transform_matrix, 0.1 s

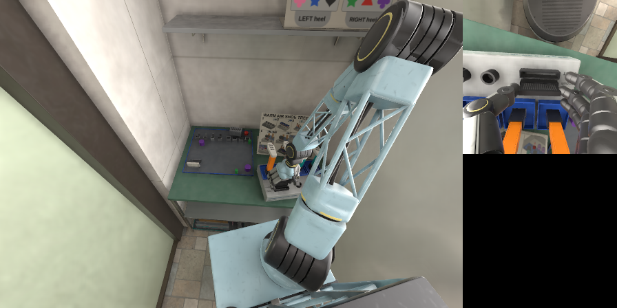R 421 -201 120, 1 3 -100, 9 100 3, 75, tips 0 -50 175, 30 56 178, 0 48 178, -30 56 178. Base. Camera 15 186 953, 62 -14 -77, -22 -98 0
matrix: -0.996 0.087 0.006 0.421 0.088 0.996 0.028 -0.201 -0.003 0.028 -1.000 0.120; gripper: 0.075; thumb: 0.000 -0.050 0.175; index: 0.030 0.056 0.178; middle: 0.000 0.048 0.178; ring: -0.030 0.056 0.178
base: 0.000 0.000 0.000

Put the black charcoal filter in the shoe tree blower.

matrix: -0.996 0.087 0.006 0.421 0.087 0.996 0.028 -0.200 -0.004 0.028 -1.000 0.114; gripper: 0.060; thumb: 0.000 -0.041 0.174; middle: 0.000 0.034 0.176
